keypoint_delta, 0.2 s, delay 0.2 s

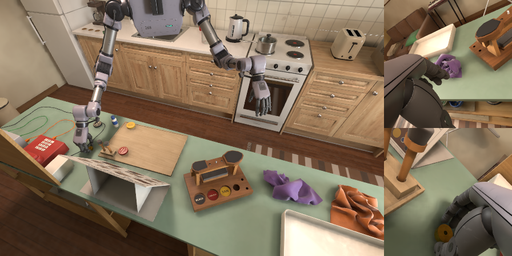R -626 875 686, 0 100 1, -5 1 -100, 31, tips 15 24 124, 22 69 125, 5 70 125, -11 40 66, -27 38 60. L 326 636 765, 0 100 0, -21 0 98, 96, tips 15 12 123, 26 -105 124, 5 -106 125, -16 -106 122, -40 -102 103. Base. Camera 892, -1 72 69, 100 1 0

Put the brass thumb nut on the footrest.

R500502500500501494500500504t500503500i500497500m500496500r500500501l500500501 B500500500
